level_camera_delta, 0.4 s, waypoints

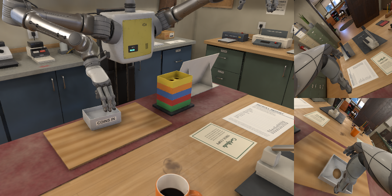R -167 408 851, 2 100 0, 53 -1 -85, 104, tips 8 -14 131, 25 116 133, 6 117 134, -11 117 129. L 413 51 954, 0 100 0, -67 0 75, 104, tips 9 10 133, 25 -112 135, 6 -113 135, -11 -113 131. Camera 505, 0 42 91, 100 -1 0

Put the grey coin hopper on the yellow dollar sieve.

R490508493499501500500t500500499m500500500r500500500 L501501499500500500500
